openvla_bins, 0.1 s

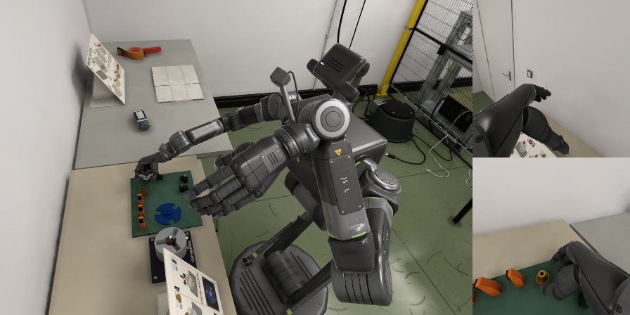R -373 96 1278, -27 96 12, -93 -29 22, 25, tips 15 19 124, 15 75 125, 6 43 74, -10 40 66, -21 39 59. L -49 36 547, -80 33 50, 33 -46 83, 96, tips 15 12 123, 21 -106 124, 4 -106 125, -13 -107 122, -28 -104 102. Base. Camera 1818, 7 -74 -67

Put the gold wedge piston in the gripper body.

126 134 129 128 128 128 59 128 127 128 128 129 128 128 128 128 128 128 128 128 128 128 128 128 128 128 128 128 255 128 128 128 128 128 128 128 128 128 128 128 128 128 128 128 128 128 128
